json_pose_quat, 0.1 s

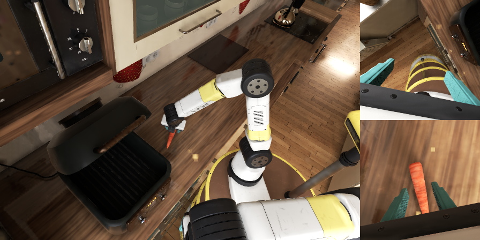R 427 -366 64, -13 -37 -92, -94 34 0, 51. L 486 247 413, 0 0 -100, 0 -100 0, 110. Camera 594 305 1005, -17 -60 -78, -98 10 14
{"right": {"position": [0.427, -0.366, 0.064], "rotation": [0.161, 0.562, -0.803, 0.116], "gripper": 0.051}, "left": {"position": [0.486, 0.247, 0.413], "rotation": [0.000, 1.000, 0.000, -0.001], "gripper": 0.110}}

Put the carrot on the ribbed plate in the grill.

{"right": {"position": [0.424, -0.375, 0.038], "rotation": [0.162, 0.562, -0.803, 0.115]}, "left": {"position": [0.485, 0.247, 0.412]}}
